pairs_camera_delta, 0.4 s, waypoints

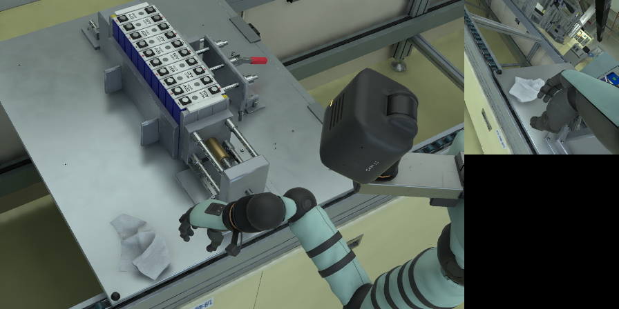R -73 192 1575, -16 60 78, -86 -47 18, 40, tips 15 19 125, 23 74 125, 5 75 125, -13 75 122, -34 75 110. Base. Camera 2330, 9 -63 -77

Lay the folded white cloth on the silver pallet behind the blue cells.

position x=-139 y=+39 z=+55 rotation rx=+0.7 ry=-9.5 rz=-18.1 grip=+2 thumb thumb_x=+0 thumb_y=-1 thumb_z=+0 index index_x=+0 index_y=+1 index_z=+0 middle middle_x=+0 middle_y=+1 middle_z=+0 ring ring_x=+0 ring_y=+1 ring_z=+0 little little_x=+0 little_y=+1 little_z=+0 | base forward=+0 left=+0 turn_left=+0.0
